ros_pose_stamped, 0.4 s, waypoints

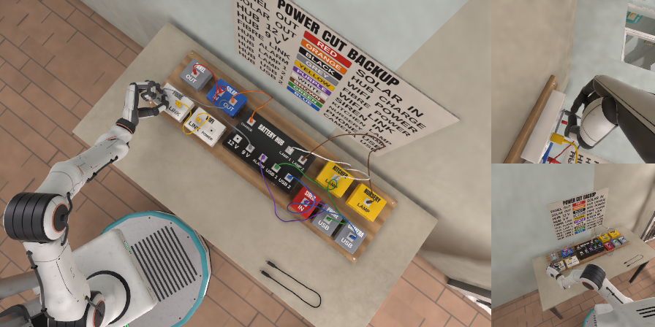R 565 527 77, 93 -4 -36, 5 100 2, 0, tips 25 52 154, 26 78 157, 10 64 91, -14 60 81, -31 59 73. Base. Camera 592 -3 1277, 7 13 -99, 86 -51 0
pose: {position: {x: 0.5651, y: 0.5272, z: 0.0775}, orientation: {x: 0.027, y: 0.824, z: -0.009, w: 0.567}}
gripper: {position: 0.0000}
thumb: {thumb_x: 0.0248, thumb_y: 0.0525, thumb_z: 0.1543}
index: {index_x: 0.0264, index_y: 0.0783, index_z: 0.1568}
middle: {middle_x: 0.0096, middle_y: 0.0638, middle_z: 0.0914}
ring: {ring_x: -0.0142, ring_y: 0.0601, ring_z: 0.0811}
little: {little_x: -0.0310, little_y: 0.0588, little_z: 0.0735}
base: {forward: 0.0000, left: 0.0000, turn_left: 0.000}

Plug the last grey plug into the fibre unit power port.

pose: {position: {x: 0.5649, y: 0.5271, z: 0.0756}, orientation: {x: 0.027, y: 0.824, z: -0.009, w: 0.567}}
thumb: {thumb_x: 0.0251, thumb_y: 0.0564, thumb_z: 0.1524}
index: {index_x: 0.0270, index_y: 0.0752, index_z: 0.1557}
middle: {middle_x: 0.0095, middle_y: 0.0639, middle_z: 0.0908}
ring: {ring_x: -0.0148, ring_y: 0.0607, ring_z: 0.0802}
little: {little_x: -0.0304, little_y: 0.0589, little_z: 0.0735}
base: {forward: -0.0002, left: -0.0001, turn_left: 0.000}
